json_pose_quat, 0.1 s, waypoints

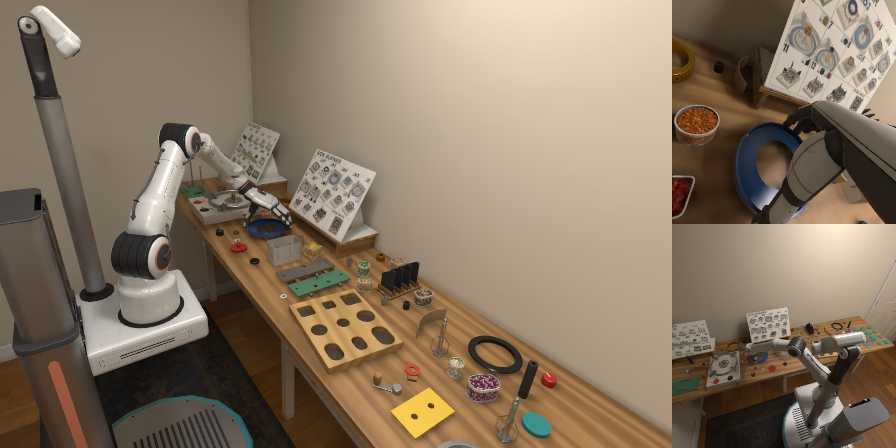R 615 382 37, 5 -2 -100, 87 -50 5, 136, tips 23 -32 167, 35 149 174, 3 148 174, -18 163 164, -40 158 138. Base. Camera -38 -1015 748, 54 73 -41, 82 -57 5
{"arm": {"position": [0.615, 0.382, 0.037], "rotation": [0.021, 0.865, 0.502, 0.014], "gripper": 0.136, "thumb": [0.023, -0.032, 0.167], "index": [0.035, 0.149, 0.174], "middle": [0.003, 0.148, 0.174], "ring": [-0.018, 0.163, 0.164], "little": [-0.040, 0.158, 0.138]}, "base": [0.000, 0.000, 0.000]}

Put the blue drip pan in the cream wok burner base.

{"arm": {"position": [0.615, 0.382, 0.064], "rotation": [0.019, 0.865, 0.502, 0.010], "thumb": [0.021, -0.029, 0.167], "index": [0.035, 0.137, 0.177], "middle": [0.003, 0.136, 0.175], "little": [-0.040, 0.160, 0.137]}}
